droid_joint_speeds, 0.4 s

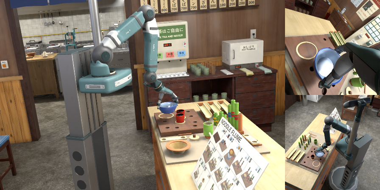R joints -50 50 137 -44 0, 302 307 151, 0 -1 -100, 65 76 0, 96, tips 15 -17 120, 22 111 121, 4 109 125. Torso joints 861. Base. Camera 880 -1406 736, -38 88 -27, 92 37 -8

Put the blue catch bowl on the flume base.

[-0.42, 0.10, -0.36, 0.26, -0.01, 0.00, 0.000, 0.000, 0.000, 0.000, 0.000, 0.000, 0.000, 0.000, 0.000, 0.000, 0.000, 0.000, 0.000]
